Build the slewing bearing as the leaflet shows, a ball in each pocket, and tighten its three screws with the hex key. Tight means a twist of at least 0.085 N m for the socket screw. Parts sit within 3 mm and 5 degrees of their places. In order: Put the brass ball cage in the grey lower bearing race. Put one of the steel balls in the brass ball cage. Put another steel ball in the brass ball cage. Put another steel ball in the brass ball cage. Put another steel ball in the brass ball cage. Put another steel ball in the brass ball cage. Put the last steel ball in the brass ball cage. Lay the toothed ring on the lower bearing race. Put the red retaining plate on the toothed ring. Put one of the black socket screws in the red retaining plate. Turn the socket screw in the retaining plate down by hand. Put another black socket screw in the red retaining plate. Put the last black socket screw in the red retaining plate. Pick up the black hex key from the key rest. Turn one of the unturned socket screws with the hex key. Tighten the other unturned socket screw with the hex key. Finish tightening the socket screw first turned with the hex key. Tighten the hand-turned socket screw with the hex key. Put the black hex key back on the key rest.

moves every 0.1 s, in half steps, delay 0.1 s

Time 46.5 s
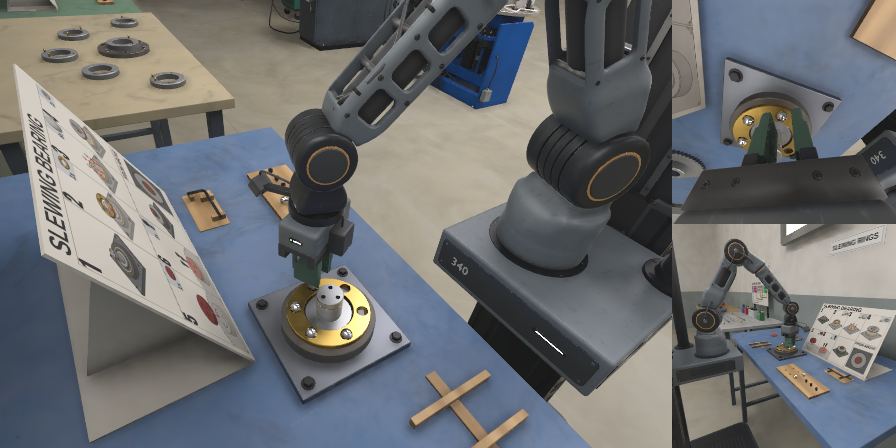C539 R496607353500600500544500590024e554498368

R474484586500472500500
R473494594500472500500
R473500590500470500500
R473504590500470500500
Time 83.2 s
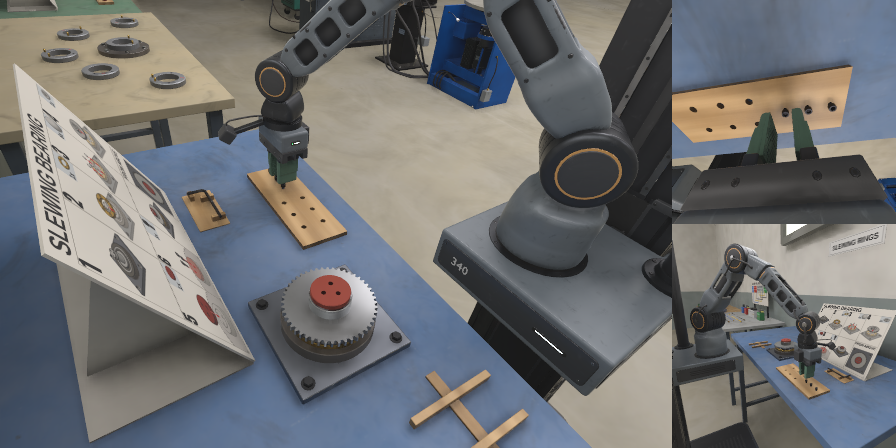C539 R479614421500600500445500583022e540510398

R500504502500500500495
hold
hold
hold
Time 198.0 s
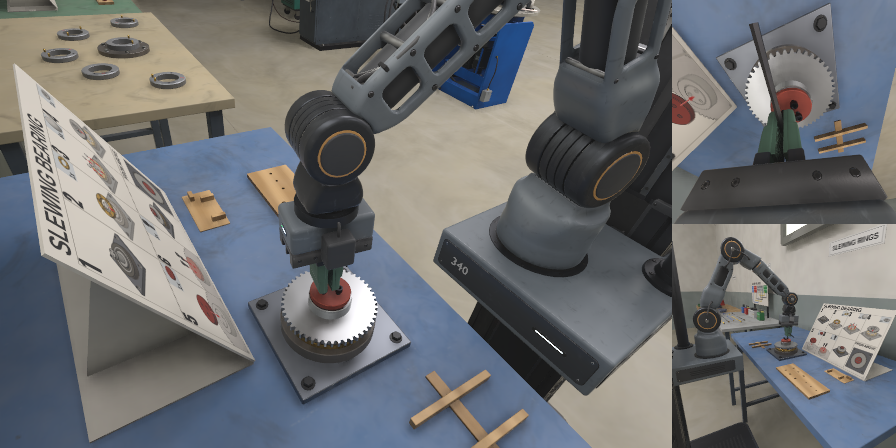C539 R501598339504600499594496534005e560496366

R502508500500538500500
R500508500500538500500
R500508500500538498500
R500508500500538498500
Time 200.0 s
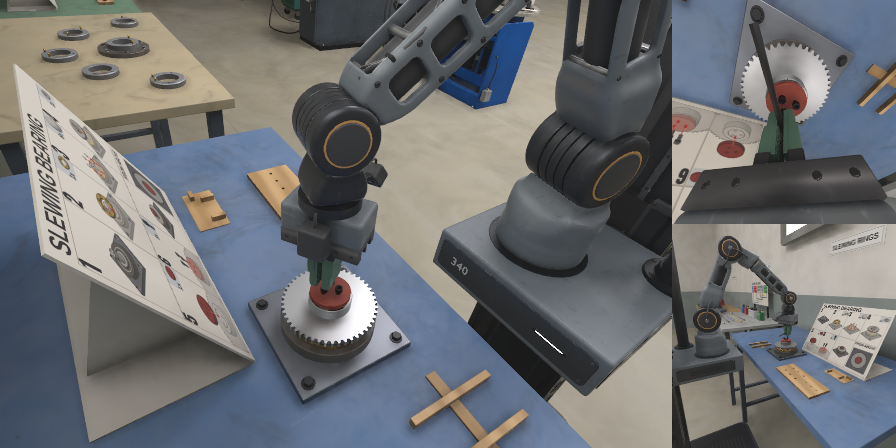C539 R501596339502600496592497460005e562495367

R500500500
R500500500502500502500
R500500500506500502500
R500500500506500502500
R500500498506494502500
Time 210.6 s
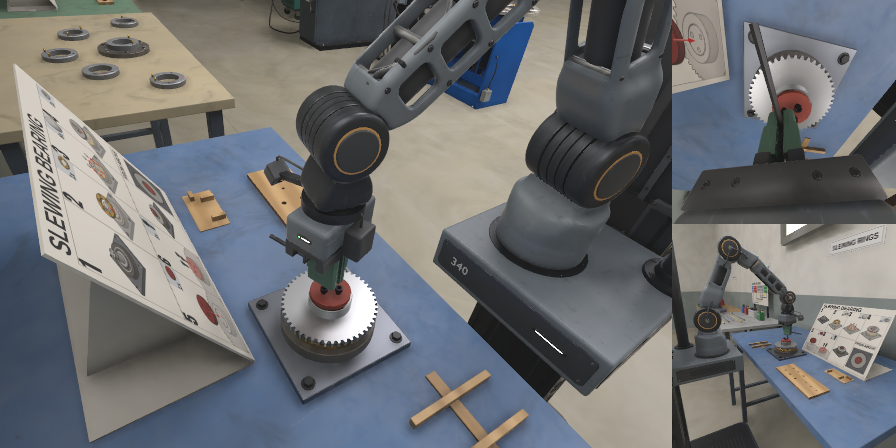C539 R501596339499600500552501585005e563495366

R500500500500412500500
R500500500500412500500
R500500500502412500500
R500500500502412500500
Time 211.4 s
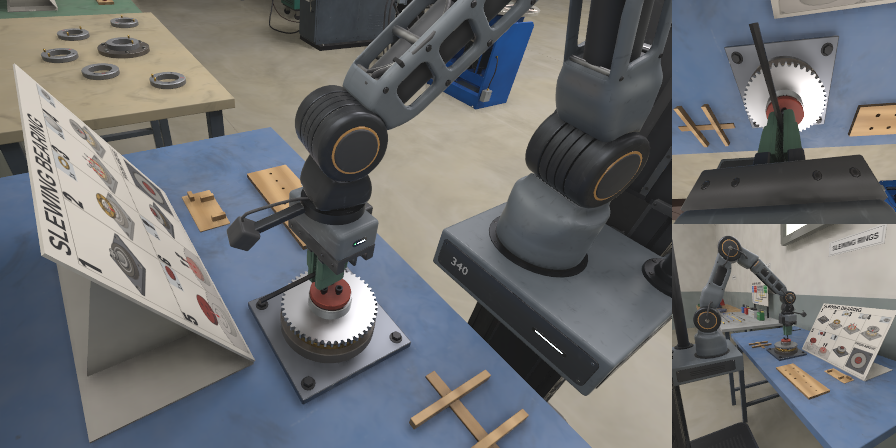C539 R501596339500600500433500574005e563495366

R500500500500412500500
R500500500500430500500
R500500500500464500500
hold
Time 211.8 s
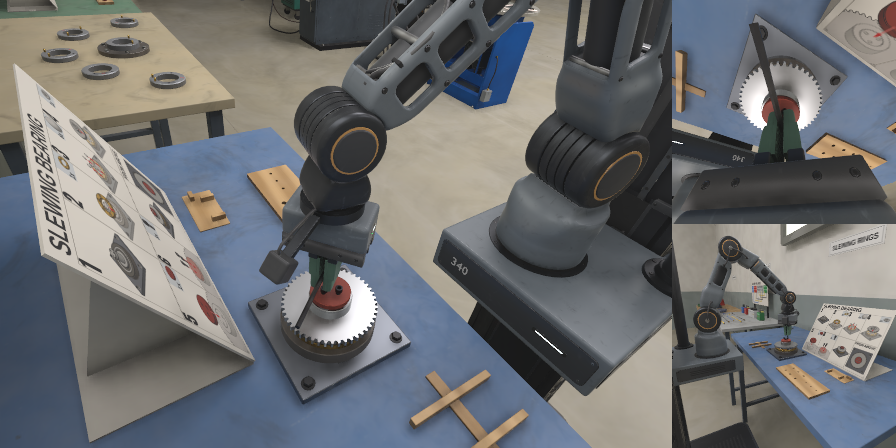C539 R501596339500600500404500528005e562495366

hold
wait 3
R500502500
R500504500
R500506500
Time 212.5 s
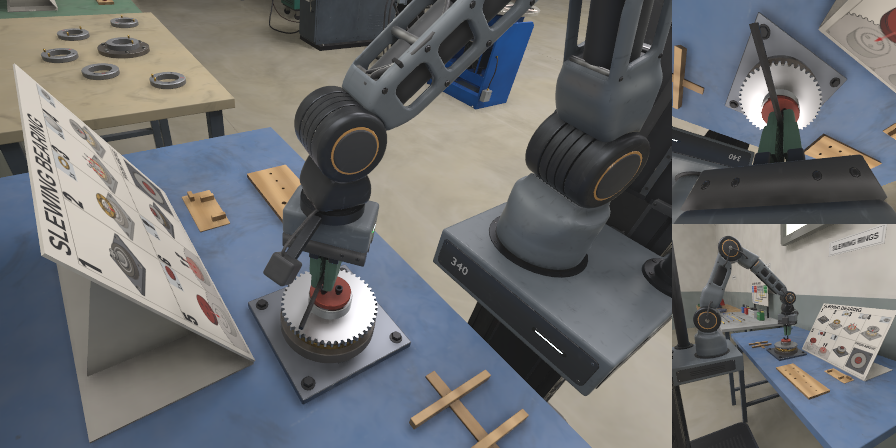C539 R501596339500600500404500527005e562495366

R500506500
R500504502
R500506500
hold
R500504500
hold
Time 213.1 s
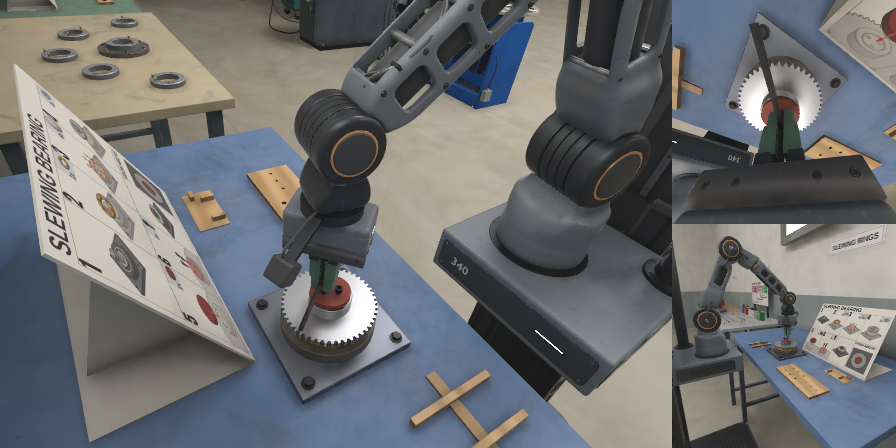C539 R501597339500600500404500527005e562495366

hold
hold
R500500500
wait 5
R500502500
R500504500
hold
R500504500500504500500
R500504500500510500500
R500504500500514500500
R500504500500518500500
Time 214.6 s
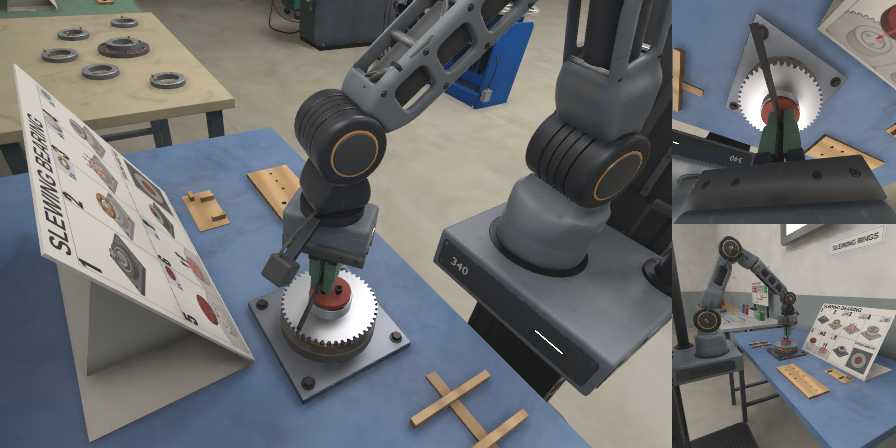C539 R501597339500600500405500530005e562495366

R500502500500518500500
R500500500500516500500
R500502500500516500500
R500504500500518500500
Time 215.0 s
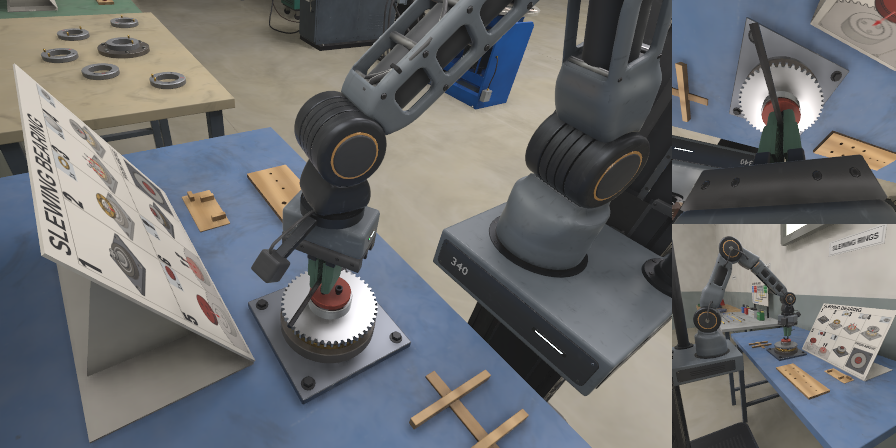C539 R501598339500600500409500542005e562495366

R500498500500494500500
hold
hold
R500500500
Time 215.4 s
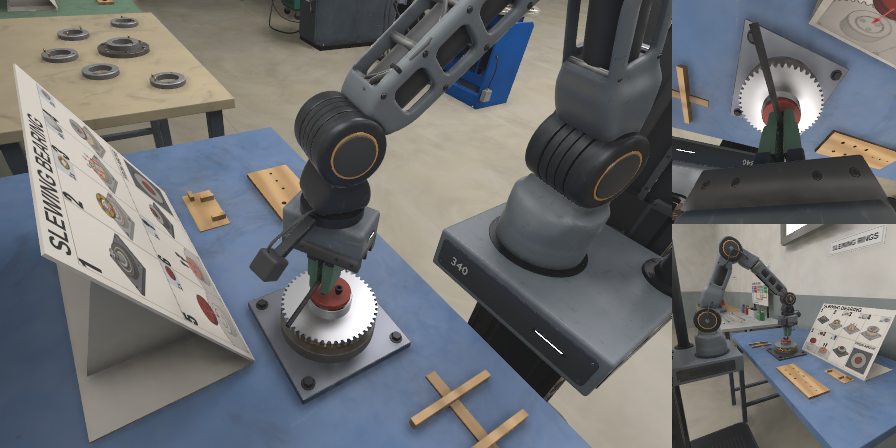C539 R501598339500600500409500542005e562495366

hold
R500502500
hold
R500504500
R500506500
hold
R500504500
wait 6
R500506500
hold
R500508500
hold
R500508500500514500500
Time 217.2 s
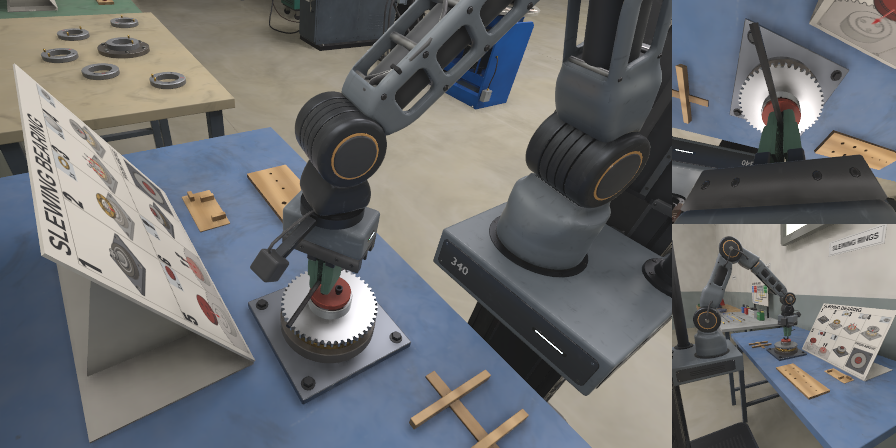C539 R501598339500600500409500542005e562495366

R500508500500538500500
R500508500500556500500
R500508500500562500500
R500508500500562500500
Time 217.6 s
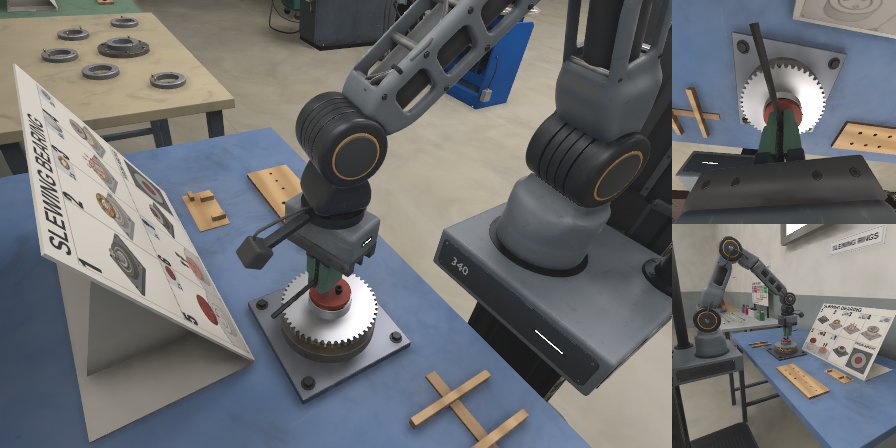C539 R501598339499600500425500566005e562495366

R500508500500564498500
R500508500500564498500
R502508500500564500500
R502508500500562500500
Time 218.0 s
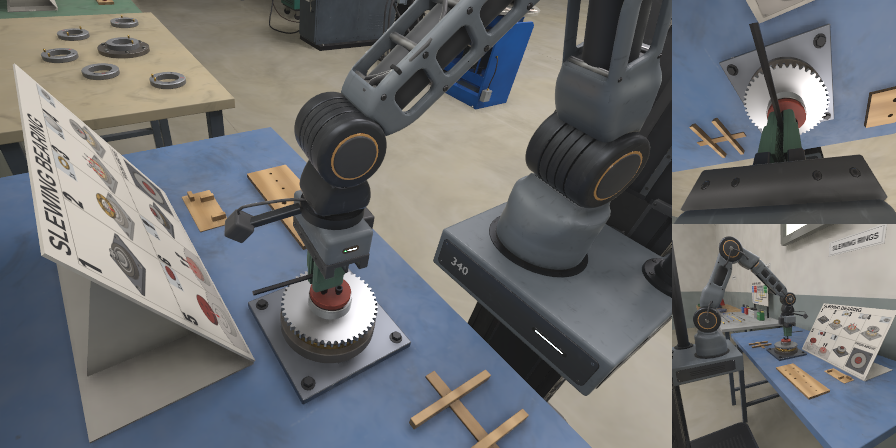C539 R501598339500600500461500592005e562495366

R502508502498562500500
R500508502498564498500
R500508500500564498500
R500508500502564498500
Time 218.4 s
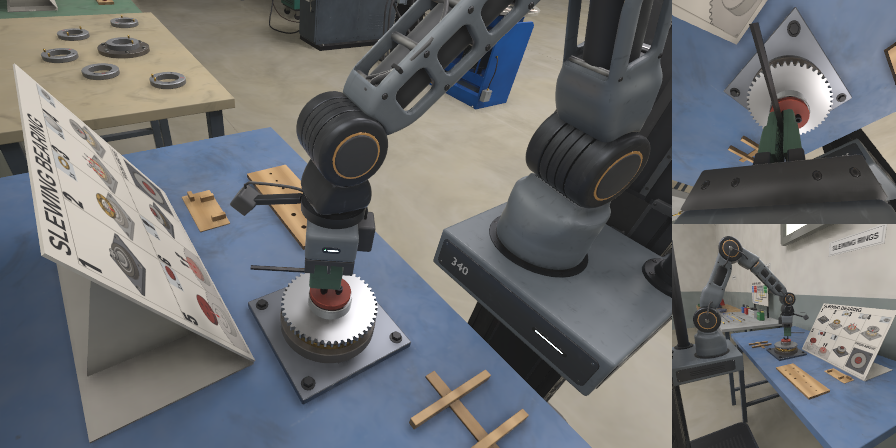C539 R501598339499600499505501600005e562495366

R502508500500564500500
R502508500500564500500
R502508500500564500500
R502508502500562500500
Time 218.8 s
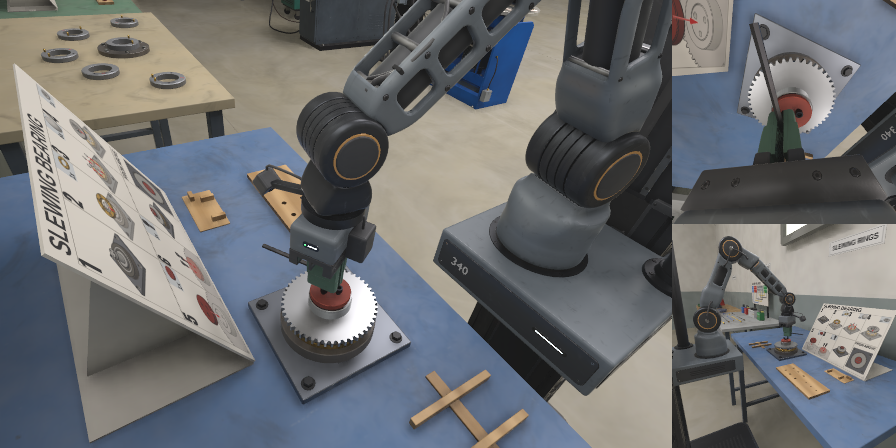C539 R501598339499600500549501587005e562495366

R502508502500562500500
R500508502500564498500
R500508502500564498500
R502508500500564500500
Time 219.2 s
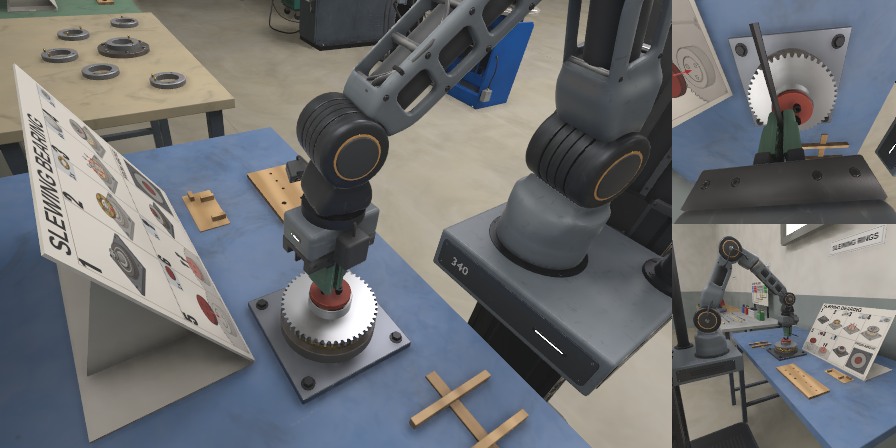C539 R501598339499600500582501557005e562495366

R500508500500564500500
R500508500500562498500
R500508500500562498500
R500508500500564500500
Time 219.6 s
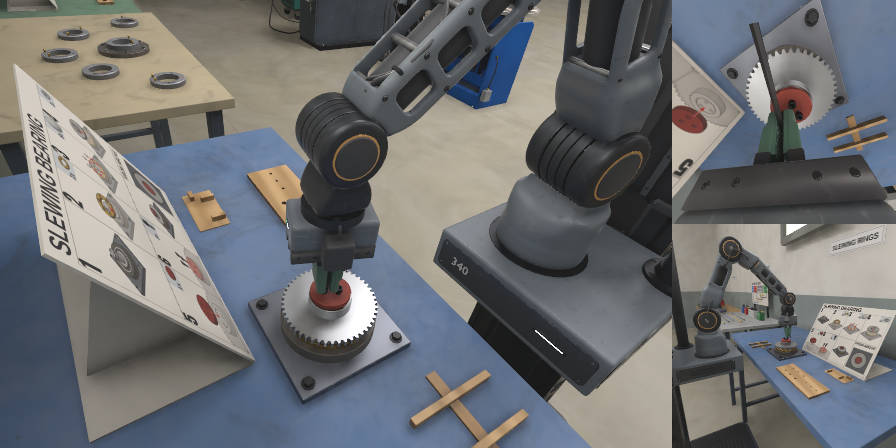C539 R501598339499600500599501516005e562495366

R502508500500564500500
R502508500500564500500
R502508500500562500500
R502502502500548500500
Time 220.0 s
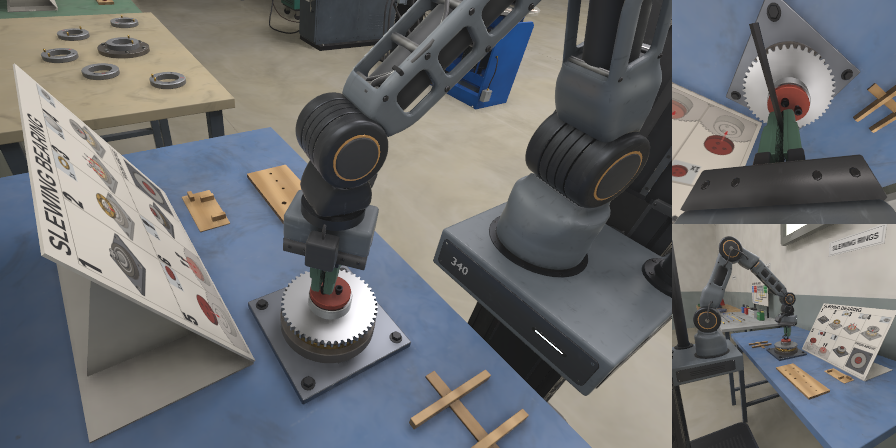C539 R501598339499600500596501471005e562495366

R500498502500520498500
R500498502500500498500
R500498502500492500500
R500498500500492500500
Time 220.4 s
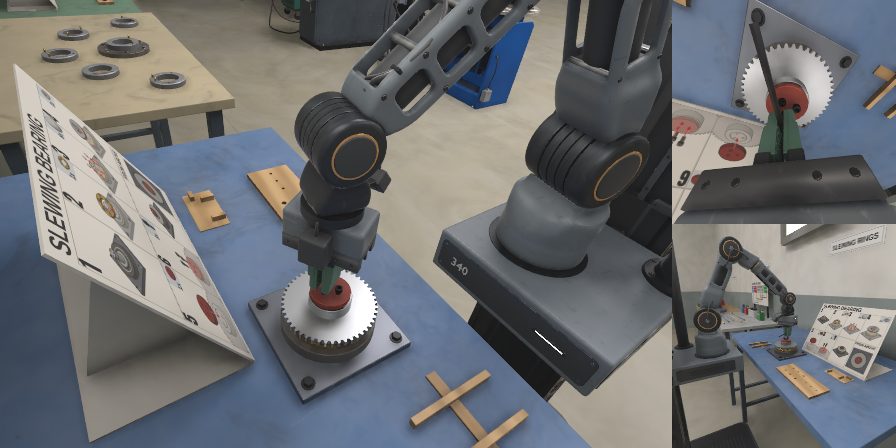C539 R501598339500600500591500459005e562495366

R500496500
R500494500
R500492500
hold
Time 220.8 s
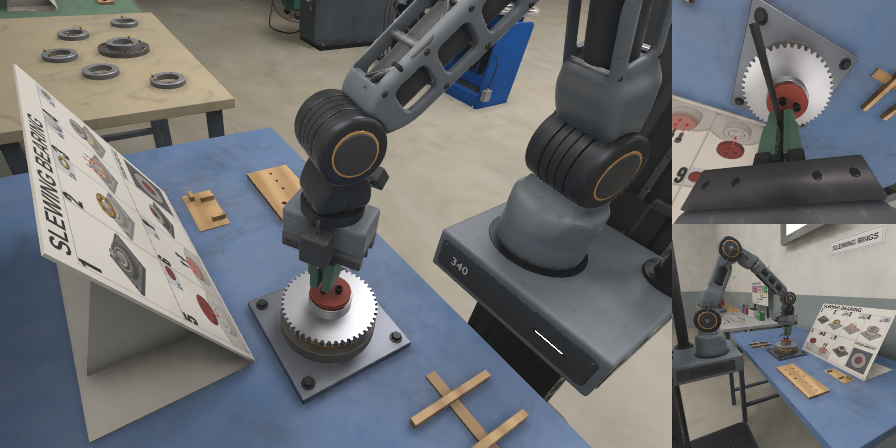C539 R501597339500600500592500461005e562495366

hold
R500500500
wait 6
R500500500500482500500
R500500500500450500500
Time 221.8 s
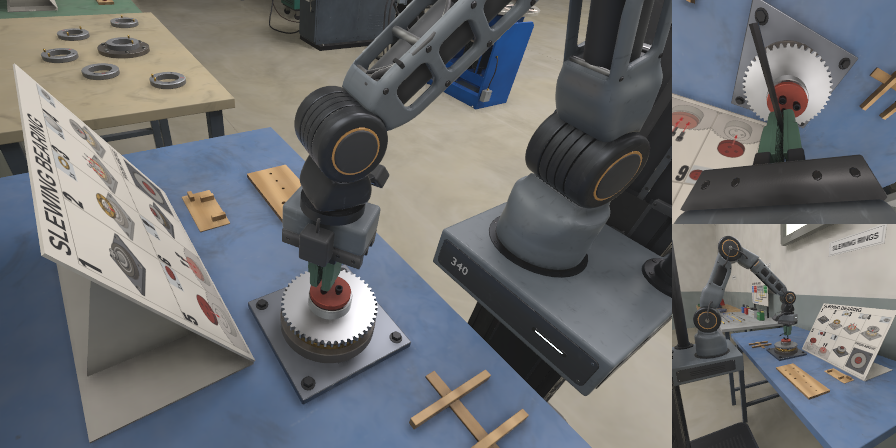C539 R501596339500600500593500462005e562495366

R500500500500426500500
R500500500500418500500
R500500500500416500500
R500500500500416500500
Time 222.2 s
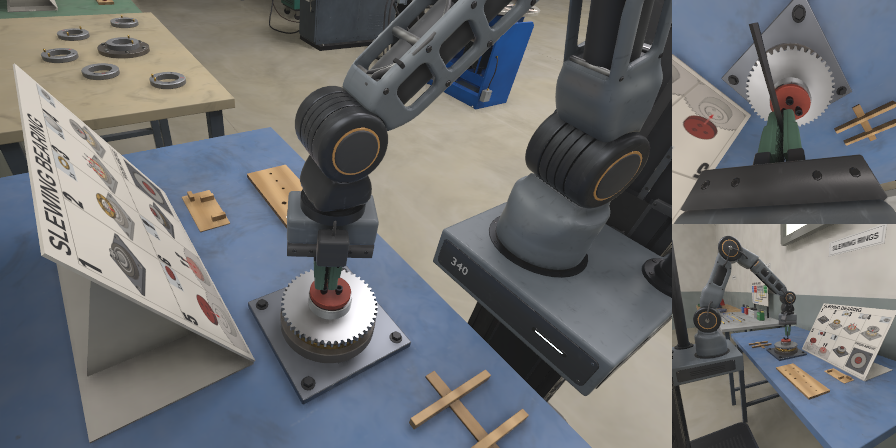C539 R501596339500600500599500513005e563495366

R500500500500416500500
R500500500500418500500
R500500500500416500500
R500500500500416500500
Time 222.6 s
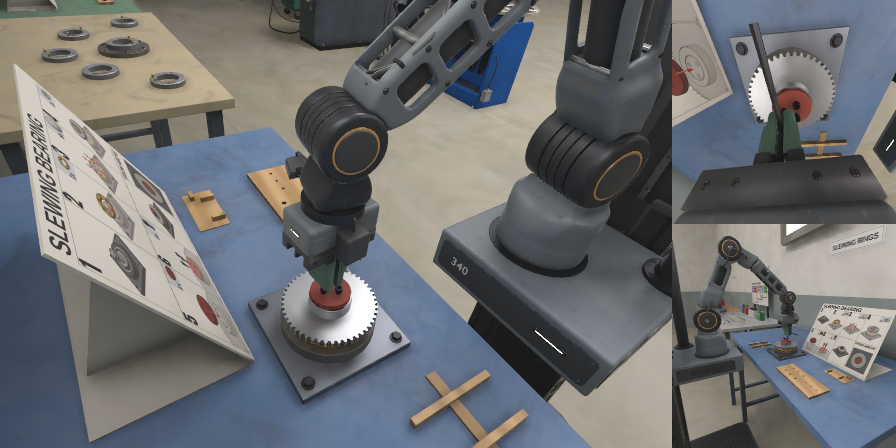C539 R501596339500600500574501567005e563495366

R500500500502416500500
R500500500502416500500
R500500500500416500500
R500500500500416500500
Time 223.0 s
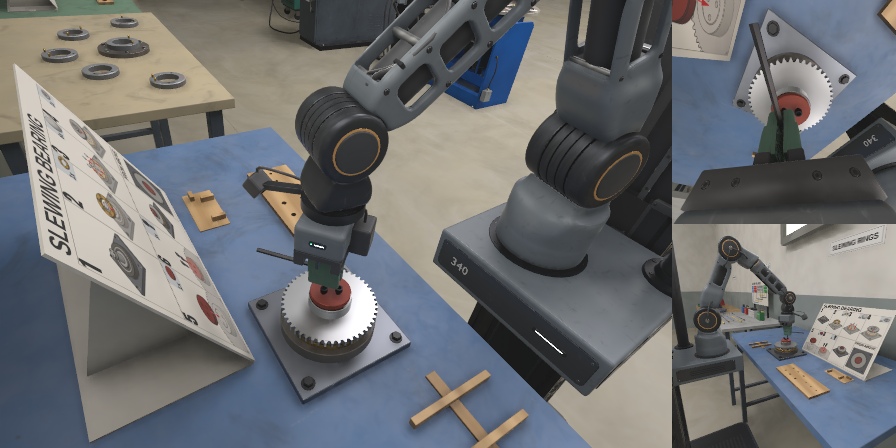C539 R501596339500600500521500598005e563495366

R500500500500418500500
R500498500500416500500
R500498500500416500500
R500500500500416500500
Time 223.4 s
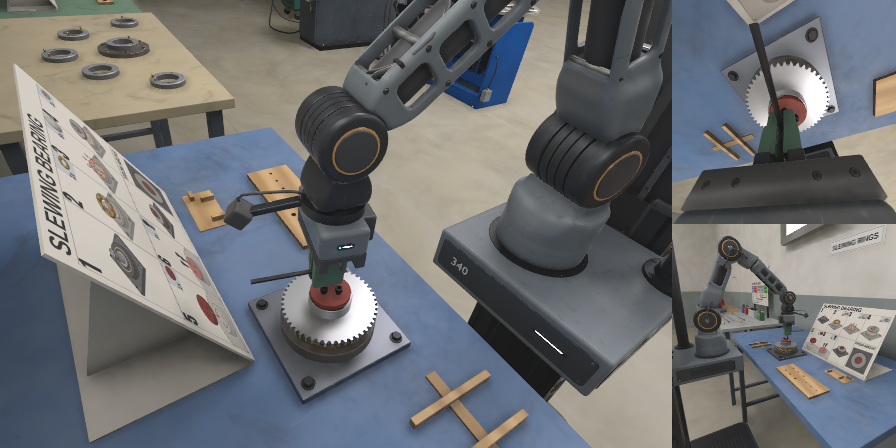C539 R501596339500600500462500592005e563495366

R500500500500418500500
R500500500500416500500
R500500502500416500500
R500500502500416500500
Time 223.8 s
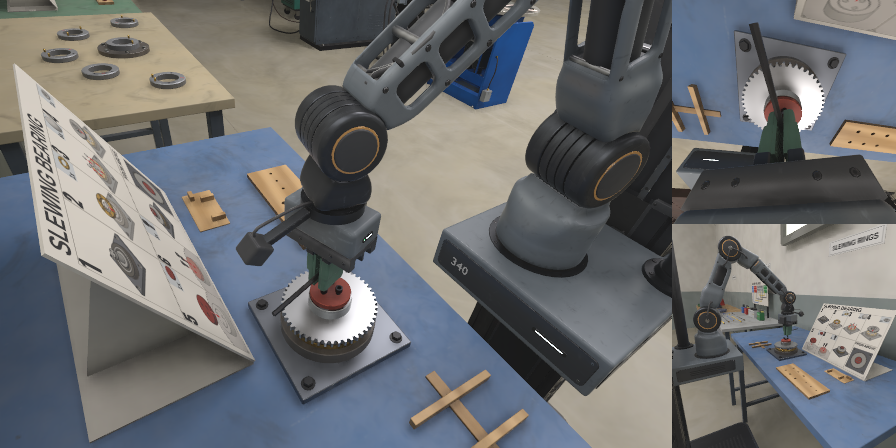C539 R501596339500600500416500554005e563495367

R500500500502416500500
R500500500502416500500
R500500500500416500500
R500500500500416500500
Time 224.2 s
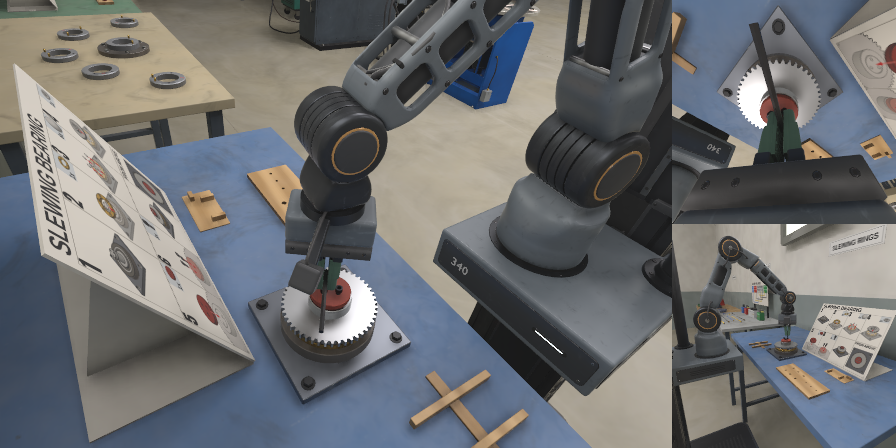C539 R501596339500600500400500496005e562495366

R500500500500418500500
R500500498500418500500
R500500500500434500500
R500500500500466500500
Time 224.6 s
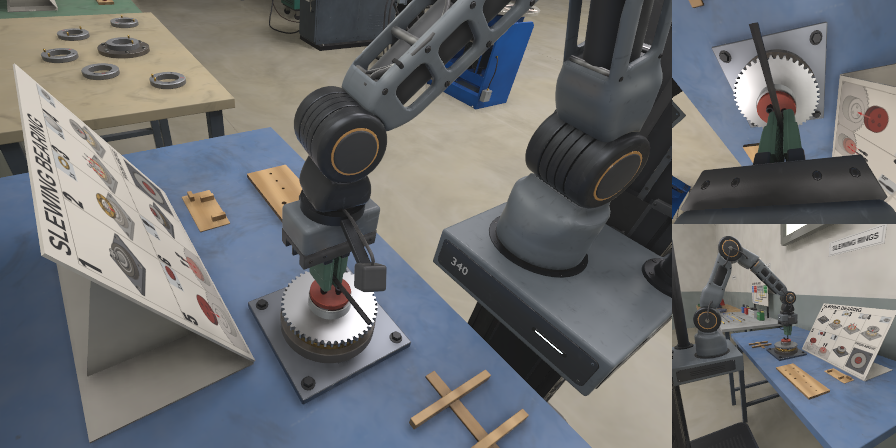C539 R501596339500600500419500441005e562495366

hold
hold
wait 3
R500502500
R500504500
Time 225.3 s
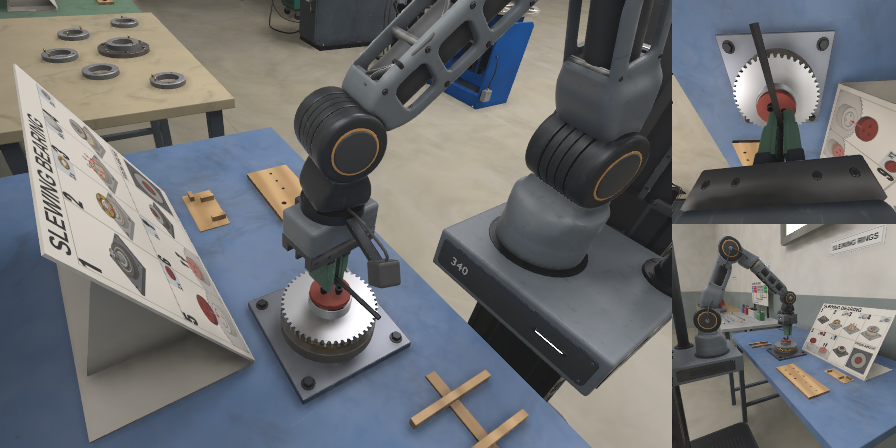C539 R501596339500600500424500435005e562495366

R500506500
R500504500
R500504500
R500506500
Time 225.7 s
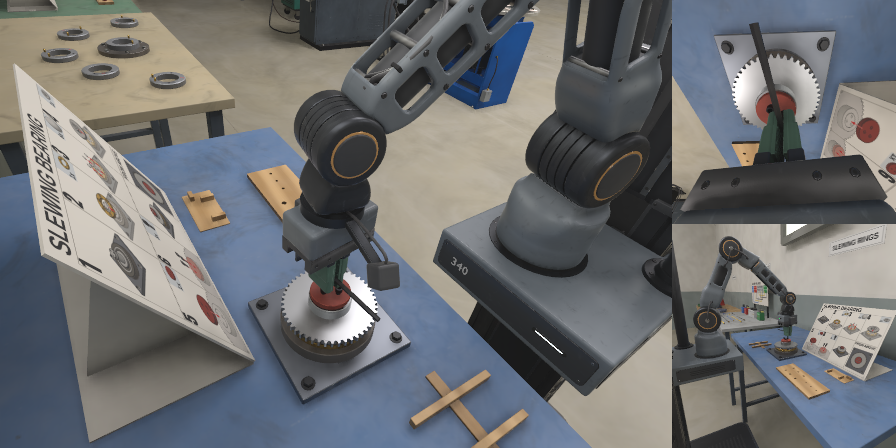C539 R501597339500600500424500435005e562495366

hold
R500502500
R500500500
R500502500
R500504500
R500506500
hold
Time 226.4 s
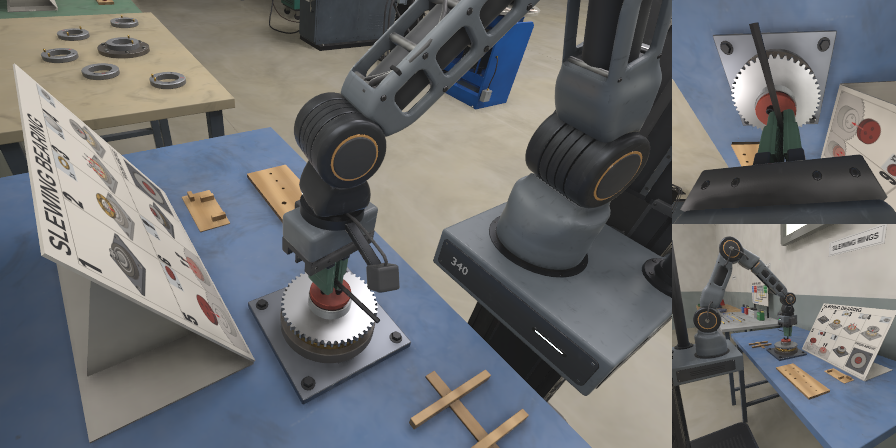C539 R501598339500600500424500435005e562495366

R500508500
hold
R500508500500512500500
R500508500500534500500
R500508500500552500500
R500508500500558498500
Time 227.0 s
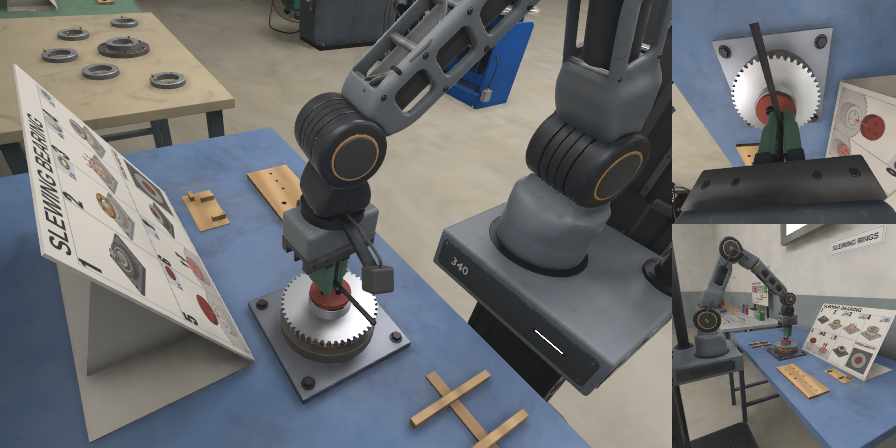C539 R501598339500600500418500443005e562495366

R500508500500558498500
R502506500500558500500
R502508500500558500500
R502508500500558500500
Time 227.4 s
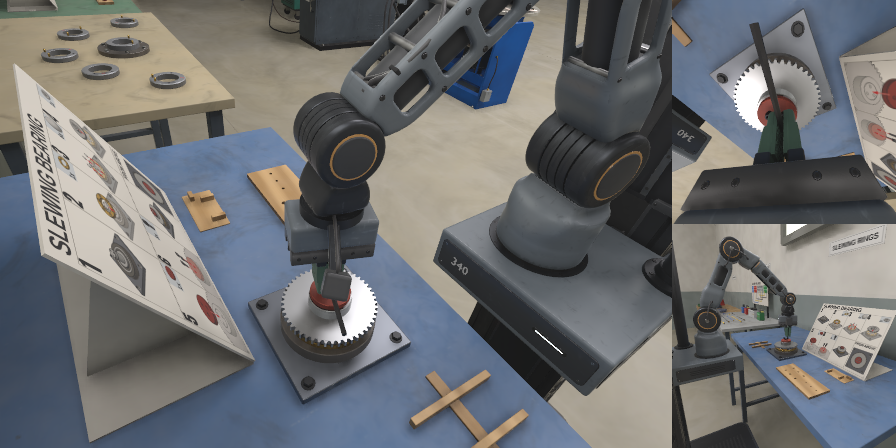C539 R501598339500600500402500481005e562495366

R500508500500560498500
R500508500500560498500
R500508500500558500500
R500508500500558500500
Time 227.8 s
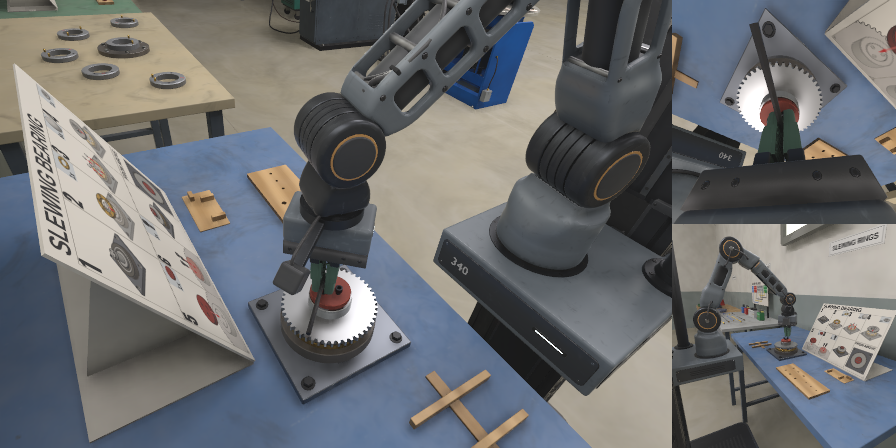C539 R501598339500600500403500523005e561495366

R500508500500560500500
R500506500500560500500
R500508500500558500500
R500508500500558500500
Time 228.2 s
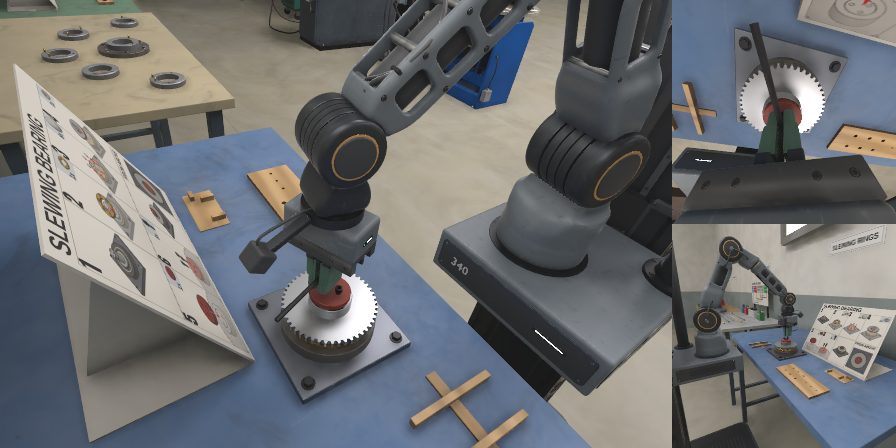C539 R501598339499600500421500561005e562495366

R500508500500560500500
R500508500500560500500
R500508502498558498500
R500506502498558498500
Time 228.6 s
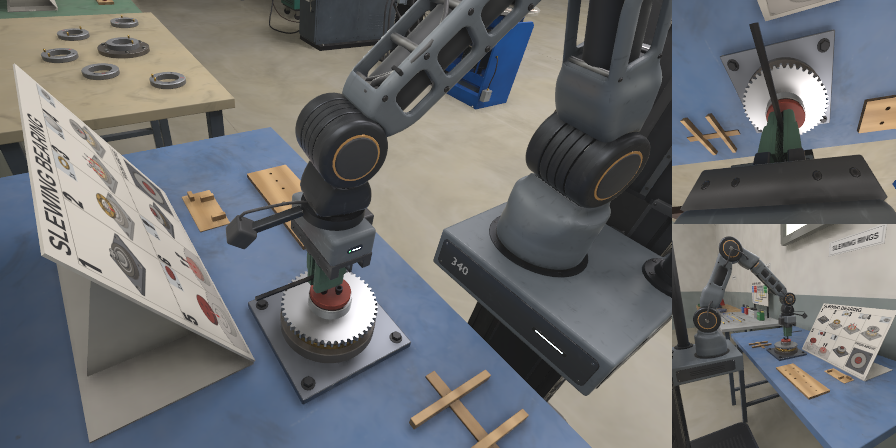C539 R501598339499600500452500588005e562495366

R500508500500558500500
R500508500502560500500
R500508500500560500500
R500506500500558500500
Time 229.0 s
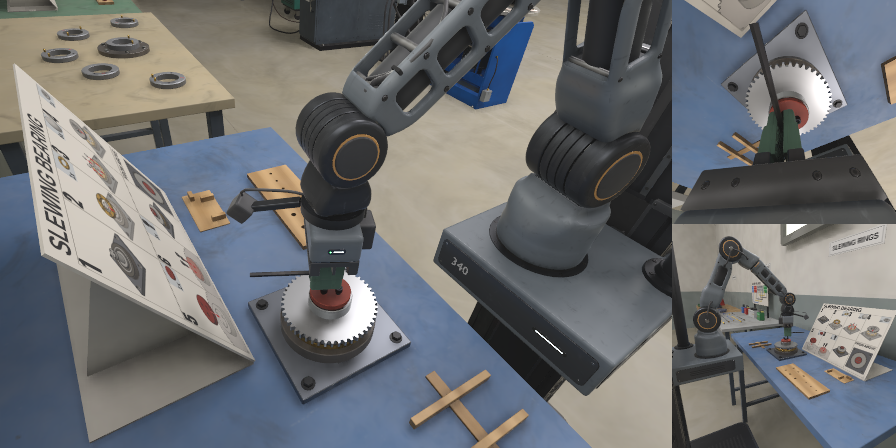C539 R501598339499600500492500600005e562495366

R500508500500558500500
R502508500500558500500
R502508500500560500500
R500508500500558498500
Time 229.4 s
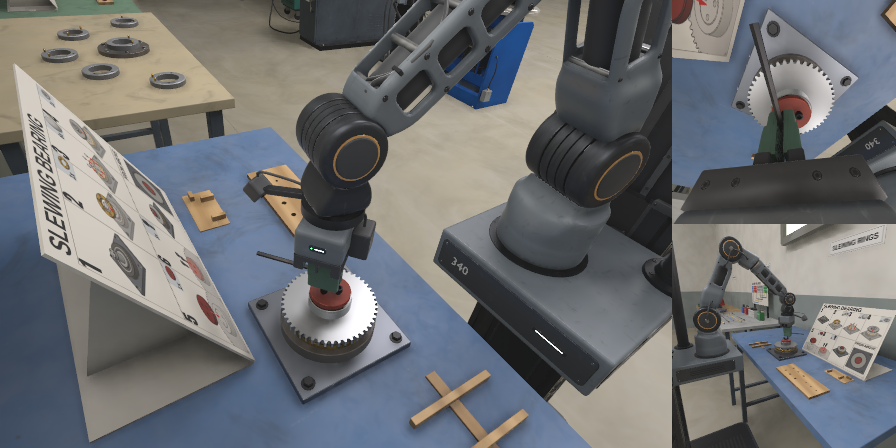C539 R501598339499600500534500594005e562495366

R500508500500558498500
R500508500500560500500
R500508500500558500500
R500508502498558500500
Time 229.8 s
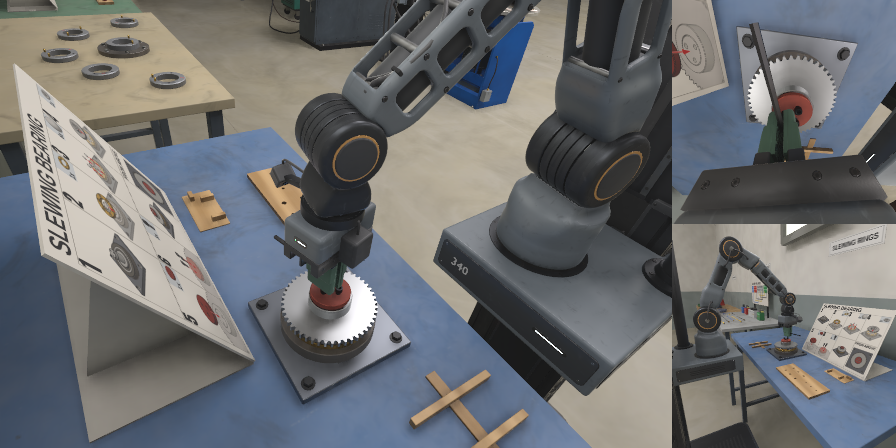C539 R501598339499600500569500572005e562495366

R500508500500560500500
R500508500500560500500
R500506500500558500500
R500508500500558500500
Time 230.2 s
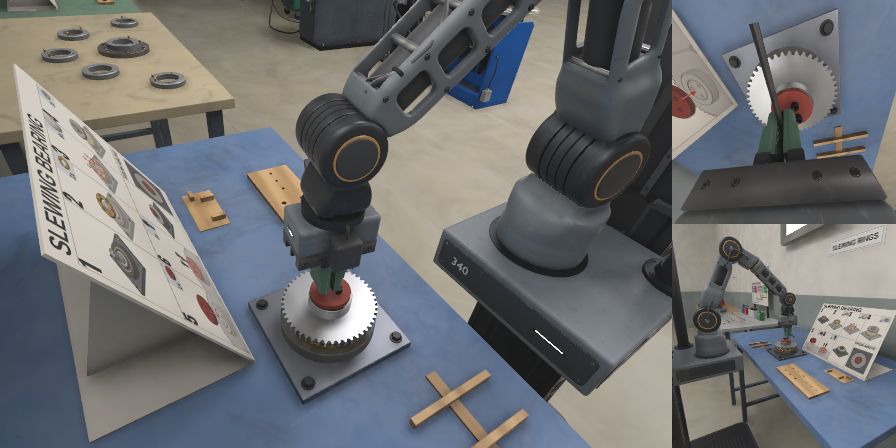C539 R501598339499600500593501537005e562495366

R500508500500558500500
R502508500500558500500
R500508500500560500500
R500508500500560498500
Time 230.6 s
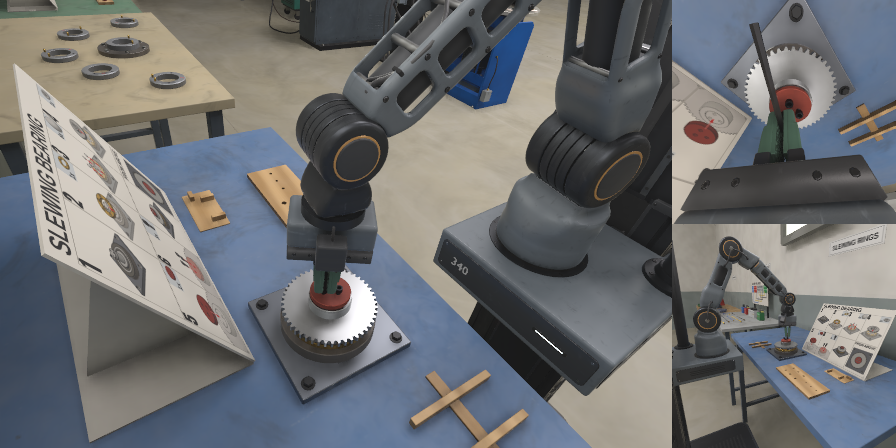C539 R501598339499600500600501496005e562495366

R500502502500544498500
R500498502500518500500
R500498502500498500500
R500498502500490500500
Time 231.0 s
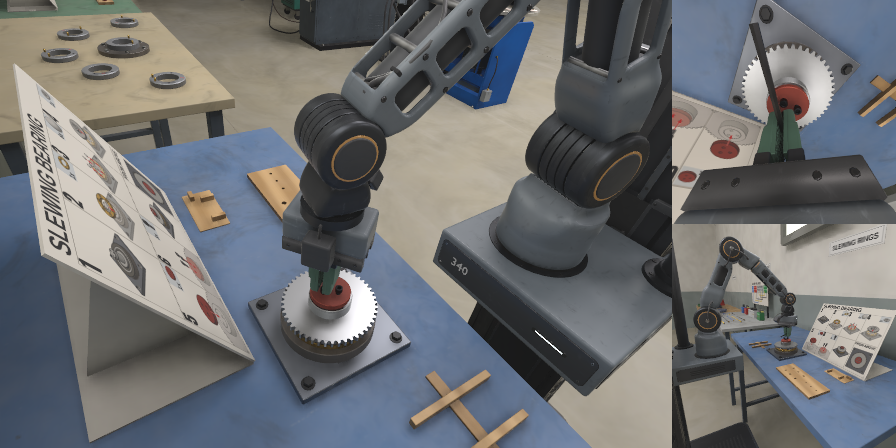C539 R501598339500600500595501467005e562495366

R500498500500492500500
hold
hold
hold
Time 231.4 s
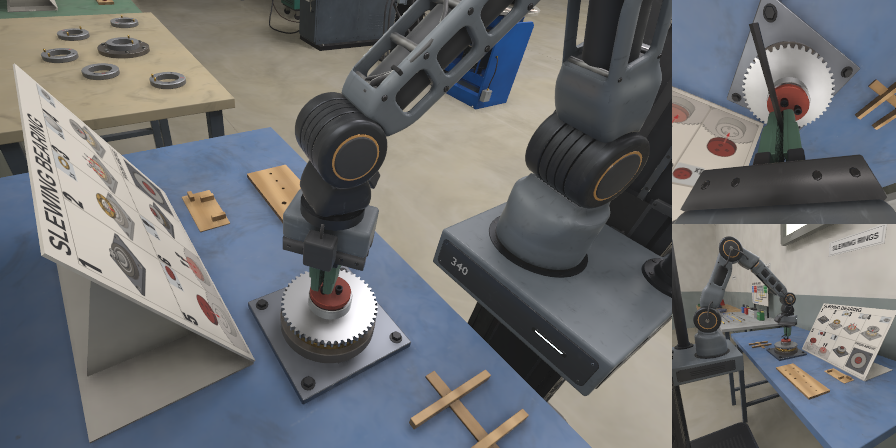C539 R501598339499600500596501472005e562495366

R500500498
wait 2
R500492500
R500484498500498500500
R500482498500488500500
R502490500500478500500
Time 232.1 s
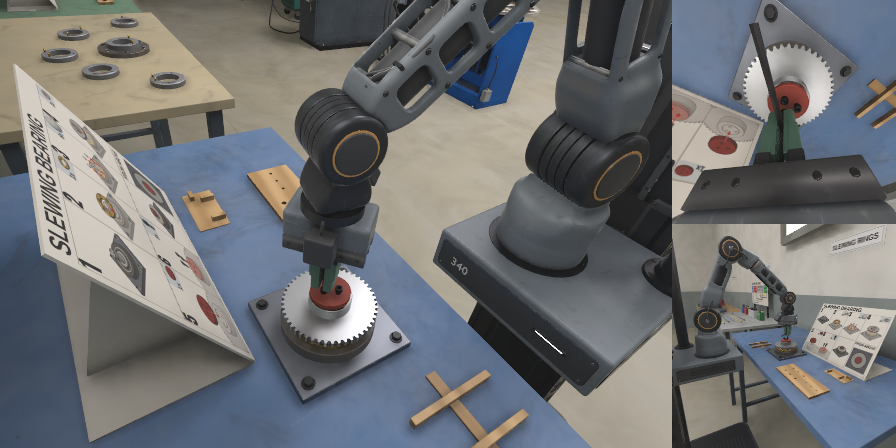C539 R501596339499600500596501472005e563495366

R502496502500468500500
R502498502500462500500
R500500500500460500500
R500500498500462500500
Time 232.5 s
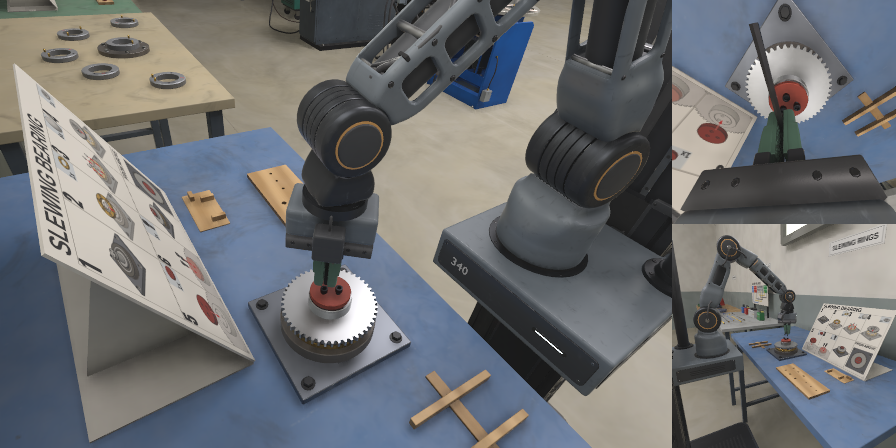C539 R501595339499600500600501494005e564494367

R500500500500462500500
R502500500500460500500
R504500500500460500500
R504500500500460500500
